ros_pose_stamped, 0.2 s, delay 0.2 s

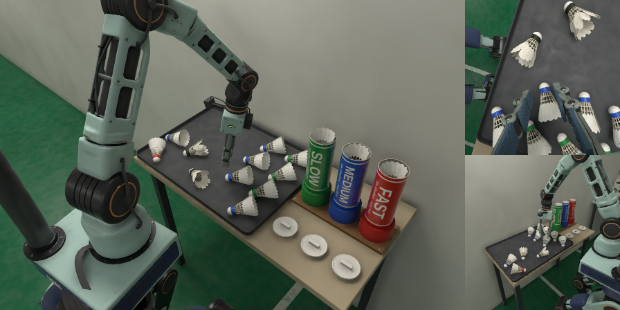R 441 4 113, -9 18 -98, 90 43 -1, 40. Camera -214 -517 845, 60 46 -66, 56 -82 -6
pose: {position: {x: 0.4411, y: 0.0043, z: 0.1126}, orientation: {x: -0.532, y: -0.841, z: -0.051, w: 0.088}}
gripper: {position: 0.0397}

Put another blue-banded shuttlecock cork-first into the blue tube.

pose: {position: {x: 0.4401, y: 0.0047, z: 0.0662}, orientation: {x: -0.533, y: -0.840, z: -0.055, w: 0.087}}
